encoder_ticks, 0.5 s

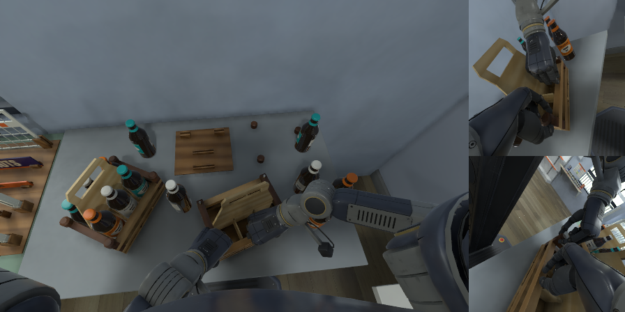R joints 79 55 -140 112 69 -42 -71, 218 -94 87, 12 5 -99, -33 94 1, 0, tips 14 36 125, 16 58 126, 6 44 74, -9 40 66, -21 39 59. L joints -22 -45 -22 122 -15 -43 -2, 180 24 109, 0 0 -100, -75 66 0, 9, tips 10 -30 124, 21 -63 126, 6 -44 72, -10 -41 64, -22 -41 58. Torso joints 748. Base. Head -6 60. Camera 96 -8 773, 50 -5 -87, -10 -99 0
2941,2671,459,3318,2835,1565,1243,0,14,36,125,16,58,126,6,44,74,-9,40,66,-21,39,59,1798,1537,1800,3441,1882,1558,2031,9,10,-30,124,21,-63,126,6,-44,72,-10,-41,64,-22,-41,58,748,0,0,2048,1983,2732

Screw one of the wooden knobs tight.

2939,2666,456,3305,2834,1568,1238,6,18,34,126,15,66,128,6,44,74,-9,40,67,-21,39,59,1798,1539,1802,3442,1885,1555,2029,0,-1,-34,124,30,-60,125,6,-44,71,-10,-41,64,-21,-41,57,748,0,0,2048,1982,2732
